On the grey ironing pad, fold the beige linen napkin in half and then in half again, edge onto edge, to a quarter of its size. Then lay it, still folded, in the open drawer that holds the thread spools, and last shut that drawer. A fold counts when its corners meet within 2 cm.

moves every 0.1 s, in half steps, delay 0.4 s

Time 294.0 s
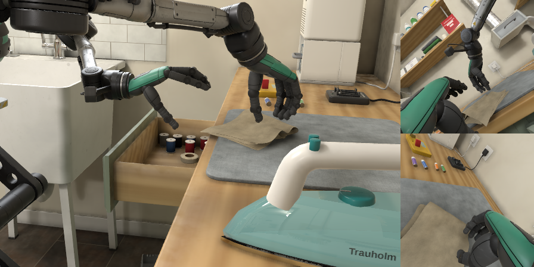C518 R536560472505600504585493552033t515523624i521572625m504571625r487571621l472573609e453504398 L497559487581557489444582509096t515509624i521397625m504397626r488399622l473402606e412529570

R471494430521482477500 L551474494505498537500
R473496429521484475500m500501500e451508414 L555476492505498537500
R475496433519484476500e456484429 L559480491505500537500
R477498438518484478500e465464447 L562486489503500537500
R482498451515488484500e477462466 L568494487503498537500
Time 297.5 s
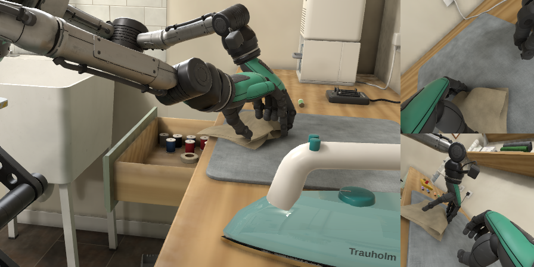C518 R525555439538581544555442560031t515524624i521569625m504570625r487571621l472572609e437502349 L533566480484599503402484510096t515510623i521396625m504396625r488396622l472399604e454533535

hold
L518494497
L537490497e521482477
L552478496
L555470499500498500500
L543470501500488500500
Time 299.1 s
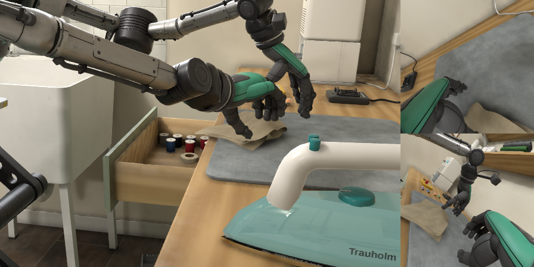C518 R525555439538582544555442560031t515524624i521569625m504570625r487571621l472572609e437502349 L545557481483598495405483475096t515510623i521396625m504396625r488396622l472399604e461526524

hold
hold
hold
L498500501
hold
hold
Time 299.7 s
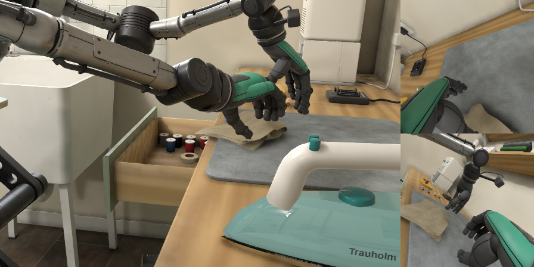C518 R525555439538582544555442560031t515524624i521569625m504570625r487571621l472572609e437502349 L546555482484598492411482459096t515510623i521396625m504396625r488396622l472399604e462525522

hold
L480490503503512490500t500491501i500506501m500505500r500505500l500505502
L462480506506522481500t500485501i500511501m500511500r500510500l500510504
L450476510506528476500t500486501i500512500m500512500r500511500l500511504e466516575
L448474509506530476500t500488500i500509499m500512500r500511500l500509502
L448478509506530476500t500495500i500509500m500512500r500511500l499503500
L450482508506528476500t500495500i500505500m500510500r500511500l499499499
L450488510503526475500t500496500i500505500m500505500r500504500l499497498
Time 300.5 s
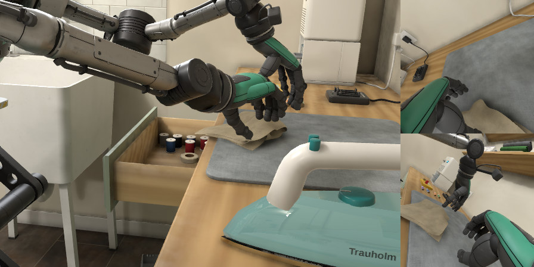C518 R525555439538581544555442560031t515524624i521569625m504570625r487571621l472572609e437502349 L541553482492600496406491468079t515498625i521406626m504404625r488404622l473409609e460528528

L449496511498524473500i500504500m500503500r500503500l499496498
L449502513496522472500i500501500l499499498
L449508513495522470500t501485498i500508499m500505499
L451508512495522470500t500497500i500502500m500501500l499497498
L451510512493520471500t500503500m500499500l500499499e427466566
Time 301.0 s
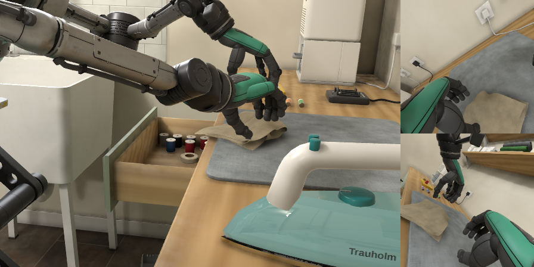C518 R525555439538581544555442560031t515524624i521569625m504570625r487571621l472572609e437502349 L530549485512599501401512490057t515489625i521416626m504418625r488418622l473418611e449530545

L451510512493520471500
L449512513495522470500i500499500
L449512513495522470500t500501500
L452512514495520470500
L454514513495520470500
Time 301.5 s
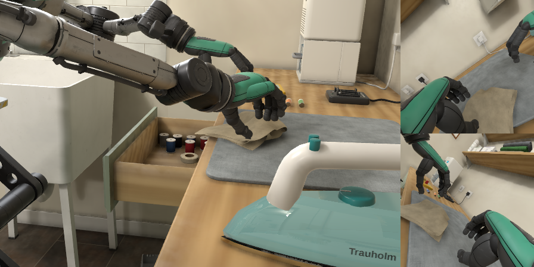C518 R525555439538581544555442560031t515524624i521569625m504570625r487571621l472572609e437502349 L518550488540591492409541510049t515485624i521421626m504421625r488419622l473416609e431527563

L456518512495520470500
L462526512491522471500
L466534513489522472500
L473544512488520473500
L478550510485520471500
